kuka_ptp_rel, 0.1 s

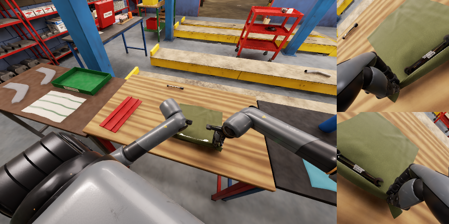R joints 64 42 -76 92 -120 67 -125, 492 -15 62, -32 -7 -94, 92 20 -33, 0, tips 16 38 124, 24 51 125, 6 49 125, -13 48 120. L joints -1 22 -23 122 8 -98 41, 443 200 62, -32 -7 -94, -92 -21 33, 0, tips 16 -36 124, 24 -50 125, 6 -48 125, -14 -43 56. Torso joints 780. Base. Camera 117 41 651, 55 34 -76, 52 -85 0

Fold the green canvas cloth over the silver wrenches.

R: PTP_REL {A1 0.16, A2 -0.78, A3 0.20, A4 -1.80, A5 1.38, A6 0.43, A7 -1.44}
L: PTP_REL {A1 1.01, A2 -0.22, A3 0.42, A4 -0.97, A5 0.97, A6 -1.02, A7 -0.28}
